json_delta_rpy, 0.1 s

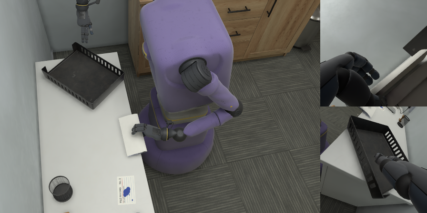R 495 -331 856, -5 -16 -99, 25 95 -17, 26, tips 51 88 63, 26 130 84, 7 130 84. L 346 290 754, 76 -20 -62, -61 14 -78, 32, tips 17 -15 106, 26 -63 107, 7 -63 107. Camera 527 998 2125, -20 -51 -84, -97 24 8

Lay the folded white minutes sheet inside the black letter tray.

{"left": {"position": {"x": -0.6, "y": 0.1, "z": 3.6}, "grip": 0.29, "thumb": {"thumb_x": -0.5, "thumb_y": -1.1, "thumb_z": 0.0}, "index": {"index_x": 0.0, "index_y": 1.7, "index_z": 0.0}, "middle": {"middle_x": 0.0, "middle_y": 1.7, "middle_z": 0.0}}}
